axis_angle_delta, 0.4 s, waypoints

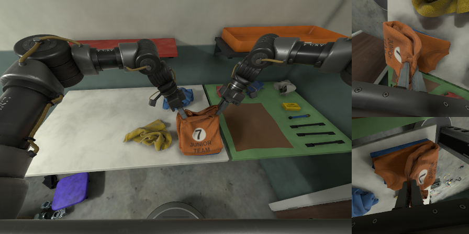R 532 -197 970, -25 41 -88, -97 -11 22, 6. L 511 -38 970, -15 -45 -88, 97 10 -22, 7. Base. Head 0 49. Camera 128 -1 1392, 66 0 -75, 0 -100 0

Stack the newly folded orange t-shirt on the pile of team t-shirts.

right position: 3.3 0.3 -4.6; rotation: -0.12 0.99 -0.05 5.1; gripper: 0.5
left position: 3.0 0.4 -4.7; rotation: -0.10 0.99 0.07 5.1; gripper: 0.6
base: 0.0 0.0 0.0
